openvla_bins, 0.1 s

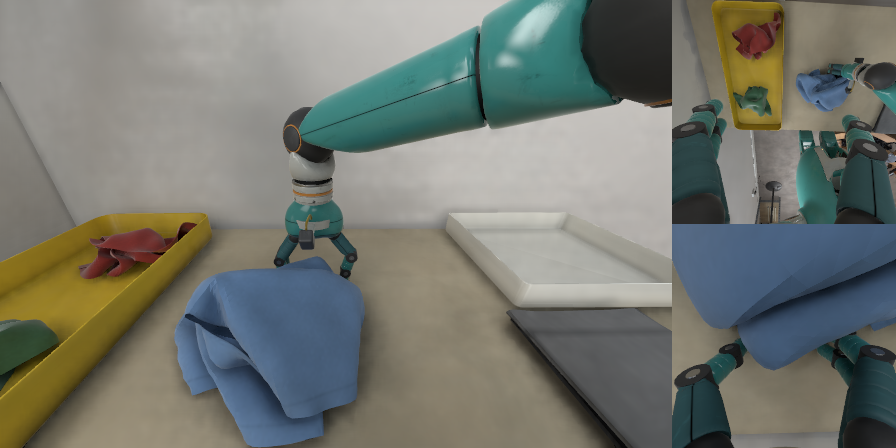R -34 94 422, 0 90 44, -100 0 0, 76, tips 0 -47 146, 12 46 147, -12 46 147. L -297 -299 198, 0 90 43, 100 0 0, 126, tips 0 75 145, 12 -74 147, -12 -74 147. Base. Head 0 26. Camera 291, 0 -90 -44

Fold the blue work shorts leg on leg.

128 128 128 128 128 128 154 128 128 128 128 128 128 128 128 128 128 128 128 128 128 128 255 128 128 128 128 128 128 128 128 128 128 128 128 128 128
